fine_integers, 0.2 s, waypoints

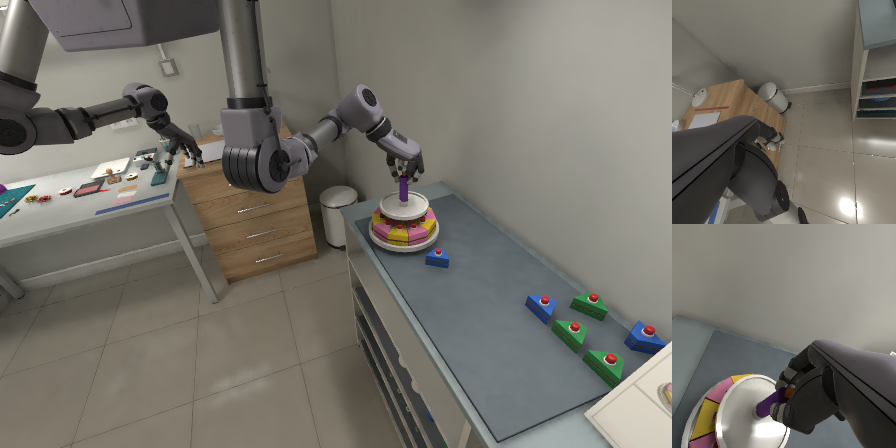R 307 -372 195, 0 1 -100, 30 -95 -1, 15, tips 15 32 124, 22 62 125, 5 62 125, -12 43 56, -28 40 51. L 167 305 213, -33 4 -94, -94 5 34, 96, tips 15 12 123, 26 -105 124, 5 -106 125, -16 -106 122, -40 -102 103. Base. Camera -419 -599 604, 69 43 -58, 46 -88 -11
30709,-37205,19475,-30950,-4737,-101,1498,1507,3189,12433,2178,6203,12539,500,6170,12519,-1175,4259,5573,-2777,4028,5101,16709,30532,21264,19912,-21083,-3905,9600,1502,1198,12309,2592,-10543,12444,500,-10620,12530,-1612,-10634,12168,-3972,-10203,10318,0,0,0

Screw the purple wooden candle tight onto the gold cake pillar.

30698,-37397,19478,-31264,2783,-39,50,1688,4929,11890,2079,5374,12267,500,5319,12153,-1161,4227,5597,-2759,4046,5109,16707,30462,21247,19898,-21070,-3885,9600,1500,1194,12310,2592,-10540,12445,500,-10616,12531,-1612,-10633,12168,-3972,-10201,10319,2,9,1
